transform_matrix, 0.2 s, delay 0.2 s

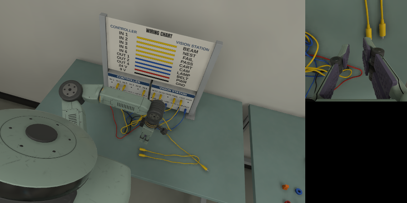R 562 -158 80, 3 12 -99, -99 13 -1, 24. Base. Camera -32 -233 1041, 66 8 -75, 24 -96 12
matrix: -0.129 -0.991 0.026 0.562 -0.984 0.131 0.119 -0.158 -0.121 -0.010 -0.993 0.080; gripper: 0.024
base: 0.000 0.000 0.000

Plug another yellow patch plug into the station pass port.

matrix: 0.003 -1.000 0.003 0.533 -0.993 -0.002 0.120 -0.157 -0.120 -0.003 -0.993 0.066
